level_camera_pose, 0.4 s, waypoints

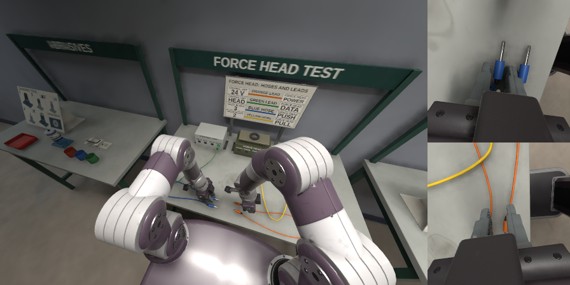R 176 689 231, 28 96 -5, -20 1 -98, 26. L -12 764 307, 35 93 -8, -21 0 -98, 26. Base. Camera 1635, 0 73 68, 100 0 0
R544672308528596495480501402026 L497691327535593492479500402026 B500500500

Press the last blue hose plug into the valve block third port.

R544672308528596495480500402026 L497692327535593493479500402026 B500499500
